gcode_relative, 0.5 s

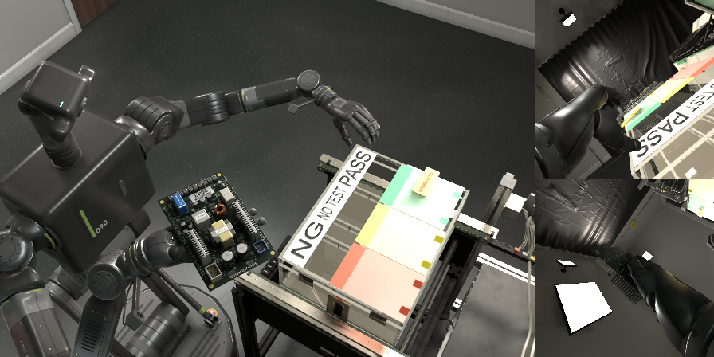R 442 -50 1502, 34 33 88, 58 66 -48, 29, tips 54 104 74, 27 144 96, 5 153 102, -18 145 97, -40 121 88. L 425 598 1049, 68 -18 -71, -68 21 -70, 84, tips 15 2 125, 21 -96 126, 4 -97 125, -12 -97 121, -28 -97 106. Camera 804 -393 2221, -36 50 -79, 85 53 -4

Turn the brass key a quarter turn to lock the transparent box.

T1 G91 G1 X2.3 Y-1.5 Z-0.8 A1.2 B1.2 C0.0 S28.4
T1 M100 (thumb) -1.4 0.6 0.1
T1 M100 (little) -1.4 4.1 -6.0
T2 G91 G1 X86.1 Y59.1 Z-9.5 A7.5 B11.2 C12.5 S83.8
